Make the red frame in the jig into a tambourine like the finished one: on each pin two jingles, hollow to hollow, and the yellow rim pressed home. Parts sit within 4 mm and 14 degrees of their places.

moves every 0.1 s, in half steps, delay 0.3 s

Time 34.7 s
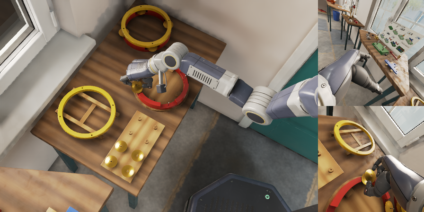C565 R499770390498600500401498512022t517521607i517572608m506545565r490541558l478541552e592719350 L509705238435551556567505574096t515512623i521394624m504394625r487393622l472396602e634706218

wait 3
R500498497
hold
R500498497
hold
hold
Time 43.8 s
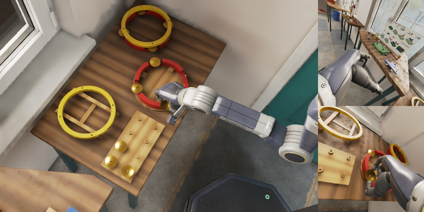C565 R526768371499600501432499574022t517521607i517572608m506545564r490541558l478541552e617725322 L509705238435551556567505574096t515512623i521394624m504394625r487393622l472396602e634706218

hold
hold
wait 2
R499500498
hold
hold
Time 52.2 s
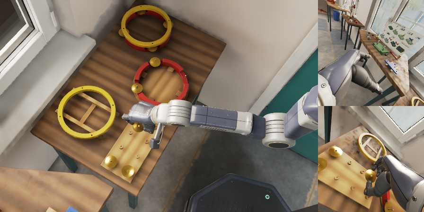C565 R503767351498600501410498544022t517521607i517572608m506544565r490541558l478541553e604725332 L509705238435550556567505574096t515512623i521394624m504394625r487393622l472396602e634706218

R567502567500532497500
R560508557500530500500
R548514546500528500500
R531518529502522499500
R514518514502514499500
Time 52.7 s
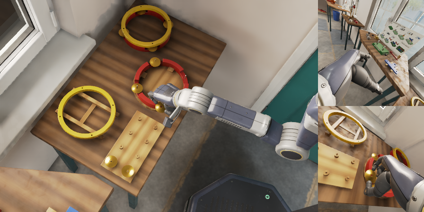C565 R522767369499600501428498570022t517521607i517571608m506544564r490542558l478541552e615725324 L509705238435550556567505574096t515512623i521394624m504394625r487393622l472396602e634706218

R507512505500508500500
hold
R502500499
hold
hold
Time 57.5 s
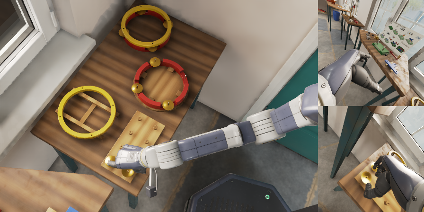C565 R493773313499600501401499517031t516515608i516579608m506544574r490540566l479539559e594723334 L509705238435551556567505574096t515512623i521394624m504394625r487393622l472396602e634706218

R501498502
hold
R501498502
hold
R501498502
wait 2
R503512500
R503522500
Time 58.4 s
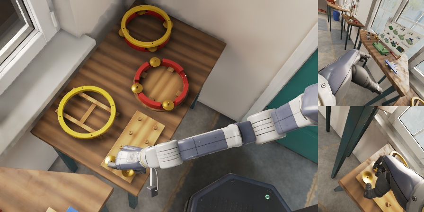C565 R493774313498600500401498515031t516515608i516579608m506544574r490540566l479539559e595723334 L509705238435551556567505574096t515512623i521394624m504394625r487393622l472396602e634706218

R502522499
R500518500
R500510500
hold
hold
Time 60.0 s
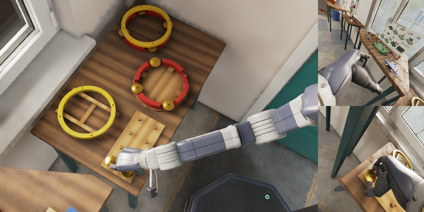C565 R493779313498600500401498515023t516520606i517572608m506544573r490540565l479539559e595723334 L509705238435551556567505574096t515512623i521394624m504394625r487393622l472396602e634706218

R500466500m500500497l500500497
R503456503i501495499m500500497r500500497
R517454527
R531462554m500500497r499501498l500501499
R545478577
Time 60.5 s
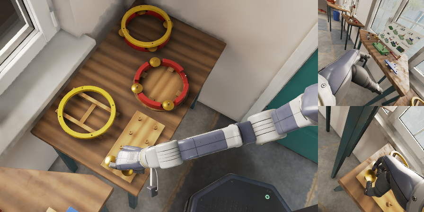C565 R493774313498600500401498515022t516521606i517572608m506544568r491540561l479539555e595723334 L509705238435551556567505574096t515512623i521394624m504394625r487393622l472396602e634706218

R550492590500498500500
R553498596m500501499r500501499l500501499
R554500595
R556500597
R556500597502498499500
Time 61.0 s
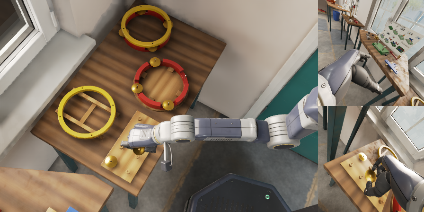C565 R504767331498600500401498514022t517521606i517572608m506544565r490541559l479540553e606725331 L509705238435550556567505574096t515512623i521394624m504394625r487393622l472396602e634706218

R556500597
R554498595
R553498596500498500500
R553500596
R554500598
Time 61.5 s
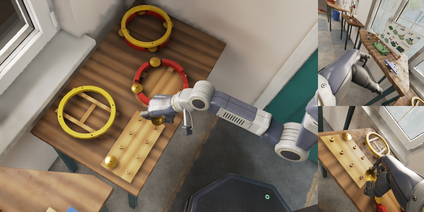C565 R519767358498600500401498514022t517521606i517572608m506545564r490542558l478541552e615725324 L509705238435551556567505574096t515512623i521394624m504394625r487393622l472396602e634706218

R556498597
R554500595502498499500
R553500594
R549502586
R541506572
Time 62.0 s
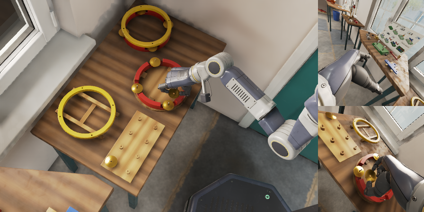C565 R533767384498600500401498513022t517521606i517572608m506545564r490542558l478541552e611725326 L509705238435551556567505574096t515512623i521394624m504394625r487393622l472396602e634706218

R528514550
R516516526
R508510509
hold
hold
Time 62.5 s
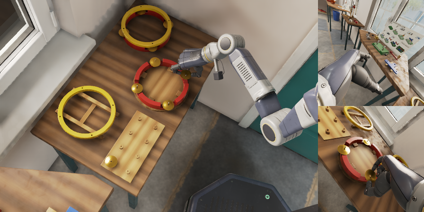C565 R544770403498600500401498512022t517521606i517572608m506545564r490542558l478541552e606725335 L509705238435551556567505574096t515512623i521394624m504394625r487393622l472396602e634706218

hold
hold
R500500497
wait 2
R500498497
hold
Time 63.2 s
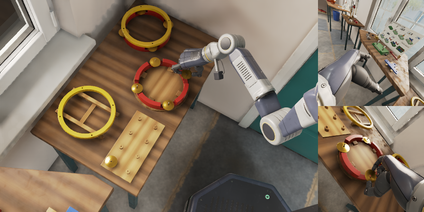C565 R544771403498600501401498512022t517521606i517572608m506545564r490542558l478541552e606725336 L509705238435551556567505574096t515512623i521394624m504394625r487393622l472396602e634706218

hold
R502500499
R502504499
R502506499
R502508499
R502510499
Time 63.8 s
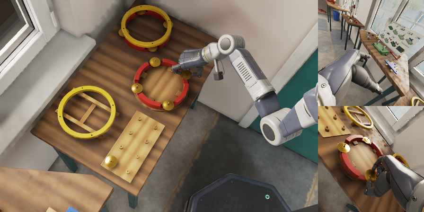C565 R544771403498600501401498512022t517521606i517572608m506545564r490542558l478541552e606725335 L509705238435551556567505574096t515512623i521394624m504394625r487393622l472396602e634706218

R502514499
R502520499
R500520500
R499516498
R500508500
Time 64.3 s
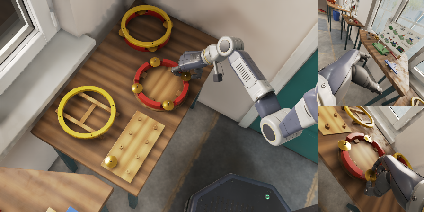C565 R544774403498600500401498512022t517521606i517572608m506545564r490542558l478541552e606725335 L509705238435551556567505574096t515512623i521394624m504394625r487393622l472396602e634706218

R502504499
hold
Rt501503499r500501499
hold
Ri500496499
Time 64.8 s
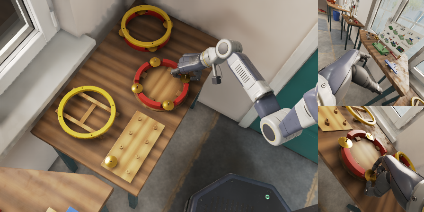C565 R544778403498600501401498512022t517521606i517572608m506545564r490542558l478541552e606725335 L509705238435551556567505574096t515512623i521394624m504394625r487393622l472396602e634706218

Rt500501500i500499500
Rt499499500i500501500r500499501
Rt499497500i500502500
Rt499496500i500504500
Rt499495501i499506500m500499503r500500502l500500502
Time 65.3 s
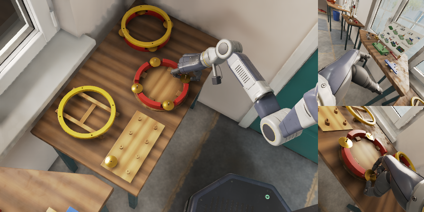C565 R544778403498600501401498512022t517521607i517572608m506545564r490542557l478541552e606725335 L509705238435551556567505574096t515512623i521394624m504394625r487393622l472396602e634706218

Rm500499506r500500504
Rm500500506l501498503
R502496499m500500506r500500503l501498503
R502488499l501499503
R502478499r500500502l500500502
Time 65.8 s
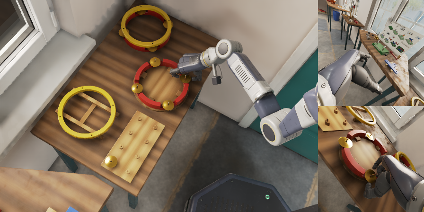C565 R544778403498600501401498512031t516515607i516578608m506544569r490541561l478540554e606725335 L509705238435551556567505574096t515512623i521394624m504394625r487393622l472396602e634706218

R500464500m500500501r500500502l500500502
R496458495
R481462474m500500501r500499501l500500502
R464470449r500499501
R449482431
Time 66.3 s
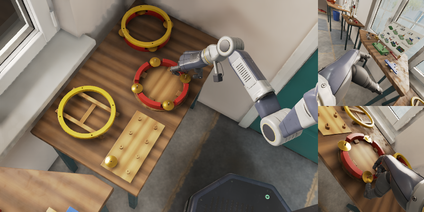C565 R544772403498600501401498512031t516515607i516578608m506544574r490541564l479539558e606725335 L509705238435551556567505574096t515512623i521394624m504394625r487393622l472396602e634706218

R440494423
R439500418
R439500418
R437498417498502501500
R436498418
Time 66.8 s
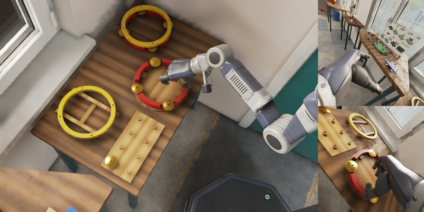C565 R532767387499600501401499512031t516515607i516578608m506544574r490540566l479539560e608725330 L509705238435551556567505574096t515512623i521394624m504394625r487393622l472396602e634706218

R439498418
R439498418
R439498418
R439500418500502500500e478496523
R439500418e470496527
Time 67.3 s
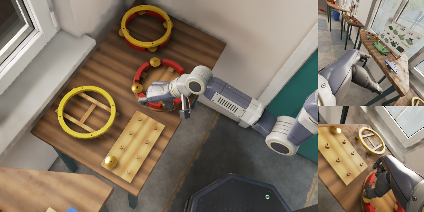C565 R514767365499600500401499513031t516515607i516578608m506544574r490540566l479539560e609725329 L509705238435551556567505574096t515512623i521394624m504394625r487393622l472396602e634706218

R437498420
R437498417
R439498418
R439500418
R441504421500502503500
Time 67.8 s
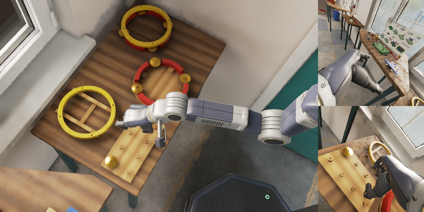C565 R496767343499600500401499514031t516515607i516578608m506544574r490540566l479539560e602724335 L509705238435551556567505574096t515512623i521394624m504394625r487393622l472396602e634706218

R451518434
R465530451
R481532474
R494526489
R499514498
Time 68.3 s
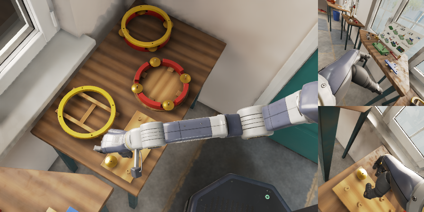C565 R481770323499600501401498514031t516515607i516578608m506544574r490540566l479539560e586720336 L509705238435551556567505574096t515512623i521394624m504394625r487393622l472396602e634706218

hold
hold
R503500500
hold
hold
R501498502
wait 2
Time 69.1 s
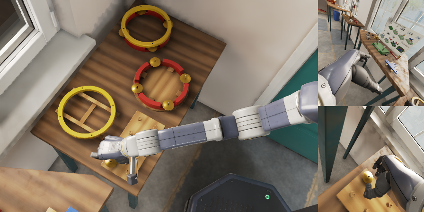C565 R479775321498600500401498515031t516515607i516578608m506544574r490540566l479539560e582719336 L509705238435551556567505574096t515512623i521394624m504394625r487393622l472396602e634706218

hold
R503510500
R503522500
R503524500
R500516500
R500508500
hold
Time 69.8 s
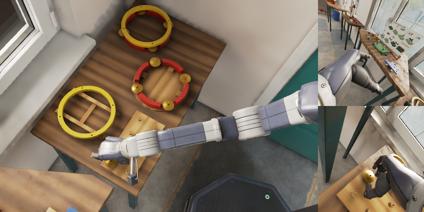C565 R479778321498600500401498515031t516515607i516578608m506544574r490540566l479539560e582719335 L509705238435551556567505574096t515512623i521394624m504394625r487393622l472396602e634706218

hold
Rt500503499i500496500
Rt501505499i501495500
hold
Rt501505500i501495500
Ri500495500
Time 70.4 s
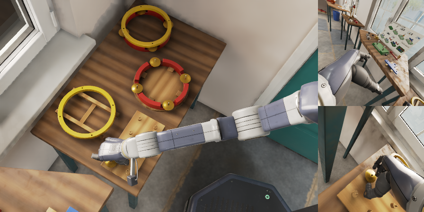C565 R479780321498600500401498515030t516516607i516577608m506544574r490540566l479539560e582719335 L509705238435551556567505574096t515512623i521394624m504394625r487393622l472396602e634706218

Rt500499500i500499500
Rt499501499i500498498m500500499r500500499l500500499
Rt500502499i501497498m500500497r500500497l501500497
Rt500503499i501496499
R503490500t501504499m500500497r500500497l501501497
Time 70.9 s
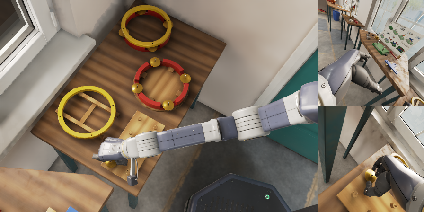C565 R479780321498600500401498515022t517520607i517572608m506544574r490540566l479539560e582719335 L509705238435550556567505574096t515512623i521394624m504394625r487393622l472396602e634706218

R503478500i500496499m500500497r500500497l501500497
R500464500i500495499m500500497l500500498
R503456503t500503499m500500497r500500497l500500498
R519452523
R538456547m500500497r499501498l500501498
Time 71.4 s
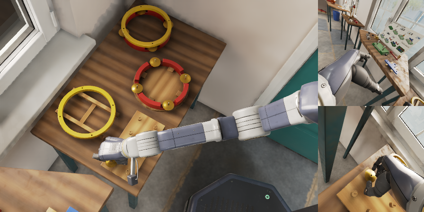C565 R479778321498600500401498515021t517521606i517571608m506544570r490540561l479539556e583719335 L509705238435551556567505574096t515512623i521394624m504394625r487393622l472396602e634706218

R556472568
R567490582
R570498590t499503499m500501499r500502499l500501499
R568500589
R569500588502498499500
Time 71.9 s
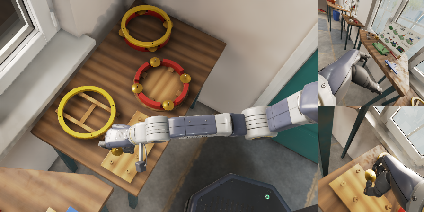C565 R486767330498600500401498515021t517522606i517571608m506544565r490541558l479540553e591722336 L509705238435550556567505574096t515512623i521394624m504394625r487393622l472396602e634706218

R571500587
R569500588
R569500588
R570498590499498498500
R572498588
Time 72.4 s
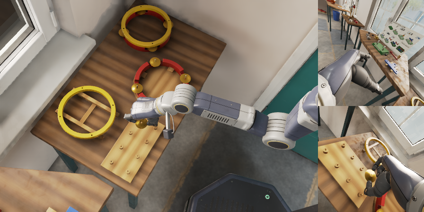C565 R505767354498600500401498514022t516522606i517571608m506545564r490543557l478541552e607725331 L509705238435551556567505574096t515512623i521394624m504394625r487393622l472396602e634706218

R569500588502498499500
R569500588
R569498588
R568500587
R563506578500498500500
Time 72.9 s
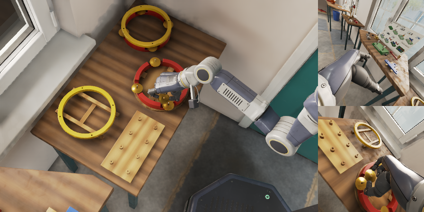C565 R525767378498600500401498513022t516522606i517571608m506545564r490543557l478541552e610725329 L509705238435551556567505574096t515512623i521394624m504394625r487393622l472396602e634706218

R554512567
R537518545
R518520522e504498515
R506512508
hold
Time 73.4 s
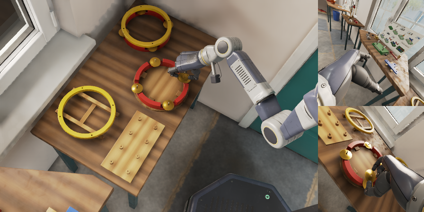C565 R542769400498600500401498511022t516522606i517572608m506545564r490543557l478541552e607725334 L509705238435551556567505574096t515512623i521394624m504394625r487393622l472396602e634706218

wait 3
R500498497
hold
hold
R500500497
hold
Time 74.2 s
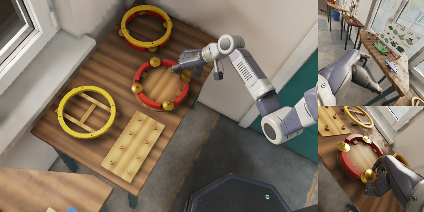C565 R544771403498600500401498512022t516522606i517572608m506545564r490543557l478541552e607725336 L509705238435551556567505574096t515512623i521394624m504394625r487393622l472396602e634706218

hold
R502504499
R503508500
R503510500
R500508500
R500510500
R502514499
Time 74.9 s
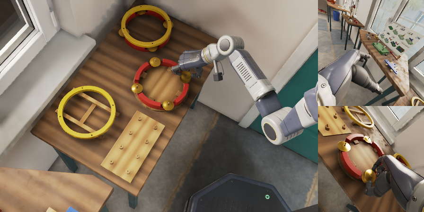C565 R544773403498600500401498512022t516522606i517572608m506545564r490543557l478541552e607725336 L509705238435551556567505574096t515512623i521394624m504394625r487393622l472396602e634706218

R502514499
R502508499
hold
R502500499
hold
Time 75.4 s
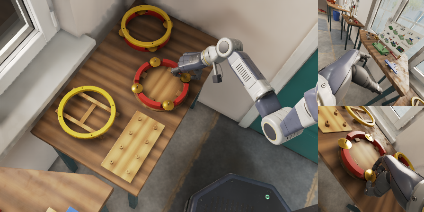C565 R544776403498600500401498512022t516522606i517572608m506545564r490543557l478541552e607725336 L509705238435551556567505574096t515512623i521394624m504394625r487393622l472396602e634706218

hold
Rt500502499i501496498
Rt500501500i500499500
Rt500499500i500501500
Rt500497500i500502500
Rt499496500i500504500
Rt499494501i499507500m500499503r500499502l500500502
Ri499505500m500499505r500498504
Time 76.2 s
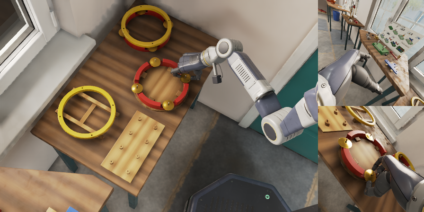C565 R544777403498600500401498512023t516521607i517572608m506545564r490543557l478541552e607725336 L509705238435551556567505574096t515512623i521394624m504394625r487393622l472396602e634706218

Rt500498501m500499507r500500504l501498505
R500496500m500500506r500500504l500499503
R500488500r500501503l500500503
R502476499m500500502r500500502l500500502
R502464499r500500502
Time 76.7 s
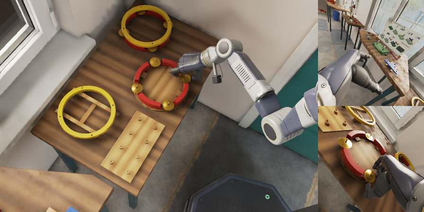C565 R544777403498600500401498512031t516515608i516579608m506544571r490542561l479540556e607725336 L509705238435551556567505574096t515512623i521394624m504394625r487393622l472396602e634706218

R500456497
R491448492500502503500r500499501l501500501
R482444484502506506500r500499501
R475460476502508509500
R474482477501506507500r500499501
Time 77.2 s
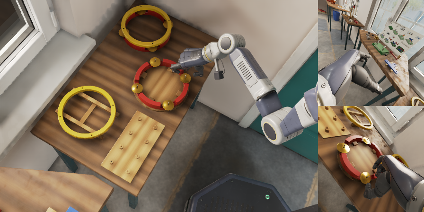C565 R544768403498600501401498512031t516515608i516579608m506544574r490542565l478540558e607725336 L509705238435551556567505574096t515512623i521394624m504394625r487393622l472396602e634706218

R483494485501504504500
hold
hold
hold
hold
